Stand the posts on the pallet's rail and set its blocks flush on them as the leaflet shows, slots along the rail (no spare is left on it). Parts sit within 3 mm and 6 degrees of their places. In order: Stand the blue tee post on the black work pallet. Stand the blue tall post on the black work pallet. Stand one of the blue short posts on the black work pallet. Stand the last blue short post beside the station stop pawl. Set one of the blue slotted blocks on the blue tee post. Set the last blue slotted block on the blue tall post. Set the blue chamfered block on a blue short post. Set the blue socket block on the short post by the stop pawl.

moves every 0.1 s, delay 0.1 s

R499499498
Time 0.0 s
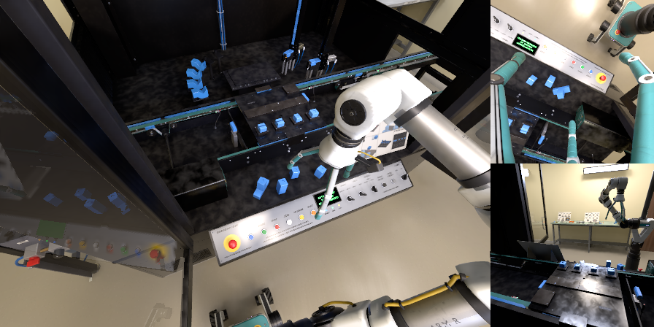C555 R550632321500600500406500467175t500404700i583548700m417548700e609584257

R499498498t500506500i495497500m505497500
R499496498t500512500i490494500m510494500
R499495499t500512500i490494500m510494500
Rt500511500i491495500m509495500
Rt500511500i490495500m510495500
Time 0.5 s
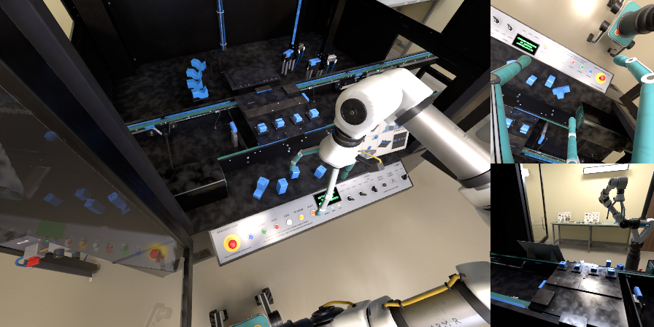C555 R550632321500600500405500467156t500416700i573542700m427542700e608584257

Rt500511500i491495500m509495500
Rt500511500i491495500m509495500
Rt500511500i491494500m509494500
Rt500511500i491494500m509494500
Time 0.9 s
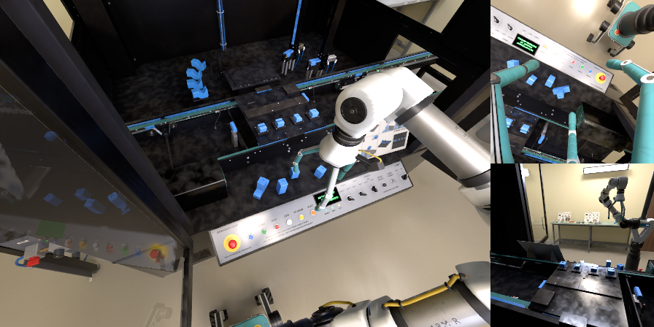C555 R550632321500600500406500467126t500432700i560535700m440535700e608584257

Rt500511500i490494500m510494500
R499498497t500511500i490495500m510495500
Rt500511500i490495500m510495500
R499497497t500512500i490494500m510494500
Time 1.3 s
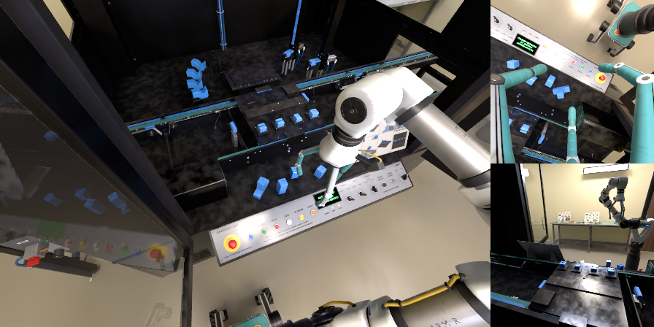C555 R550632321500600500406500467100t500445700i549528700m451528700e608584257

Rt500511500i490494500m510494500
R499498498t500505500i496497500m504497500
Rt500503500i496497500m504497500
Rt500504499i495497499m505497499
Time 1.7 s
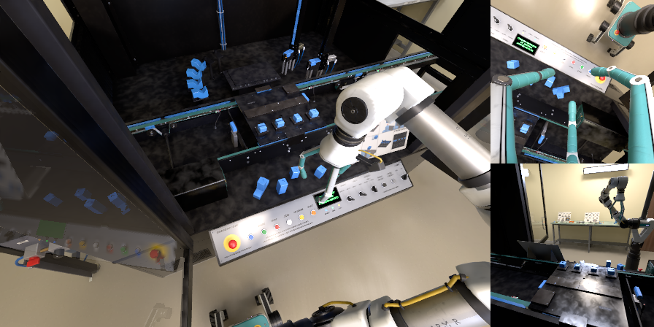C555 R550631321500600500406500467073t500458700i538522700m462522700e608584257

Rt500501500i497499500m503499500
Ri499500500m501500500 B501495501
B504488503
B506479506
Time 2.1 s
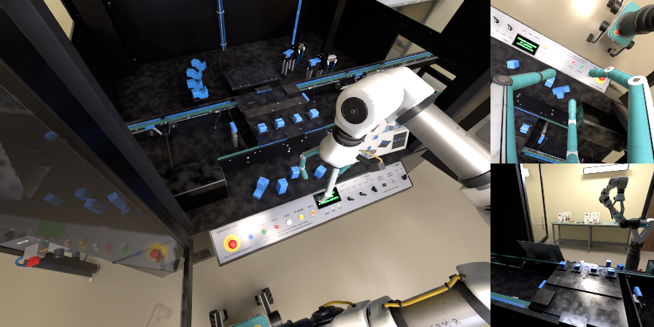C555 R551631321500600500406500467068t500460700i535520700m465520700e610584259

B509470508
B511462510
B513455511
B515450513
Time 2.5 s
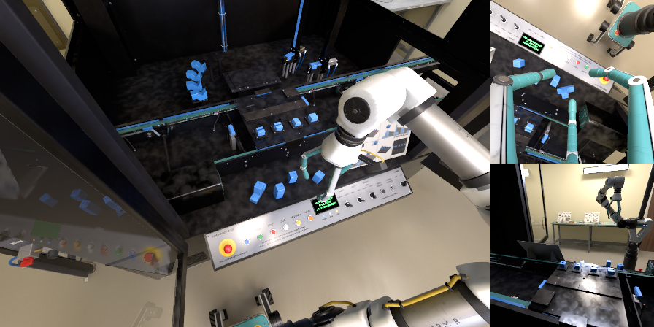C555 R552631322500600500405500467068t500459700i535520700m465520700e613584260

B517445515
B518441516
B519437517
B520434518
